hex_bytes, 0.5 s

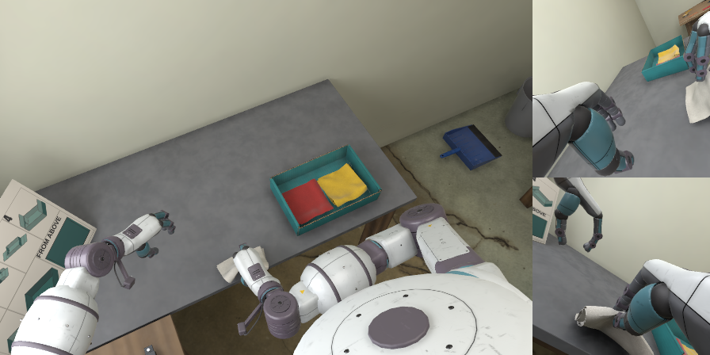R -109 1173 431, -21 87 44, -37 -49 79, 0, tips 22 47 154, 30 66 156, 6 63 154. L -341 1135 488, 13 97 21, -50 24 -83, 50, tips 21 -23 153, 30 -93 155, 6 -93 155. Base. Camera 2007, -3 85 52, 100 4 0

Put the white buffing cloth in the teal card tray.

6ACA8F64AAA98027F8FFA8008008008008008008008008008477E46C780280D8537EE8068378008017C48017FF7C2801800800800
